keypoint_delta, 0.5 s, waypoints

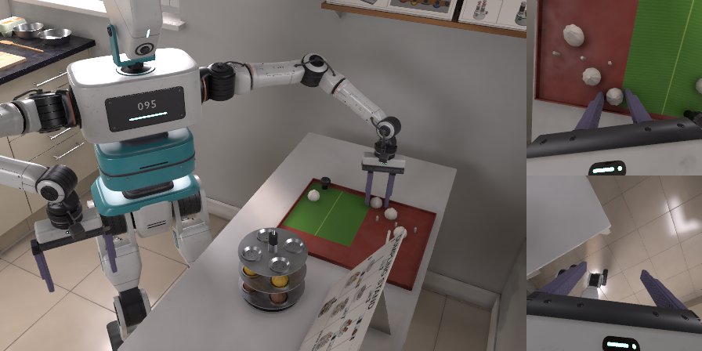R -403 819 787, 0 100 0, -89 0 -45, 128. L 391 953 1260, -2 99 -14, -99 0 15, 50. Base. Camera 1758, 1 56 83, 100 -2 0

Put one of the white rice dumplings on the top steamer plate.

R500499500500500498499500501 L499500500507500498495500502 B499500500
